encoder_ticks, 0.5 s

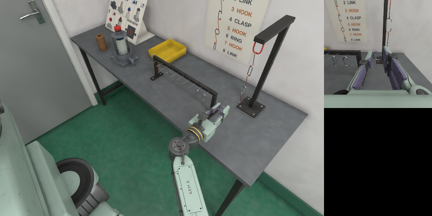R joints 78 82 -95 139 -7 -55 -93, 780 -19 158, 99 10 0, 10 -99 0, 25. Torso joints 561. Base. Camera 316 -281 738, 38 54 -75, 78 -62 -5
2939,2984,965,3634,1965,1418,990,25,561,0,0,2048

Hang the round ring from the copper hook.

2911,2989,979,3565,1974,1435,994,23,561,0,0,2048
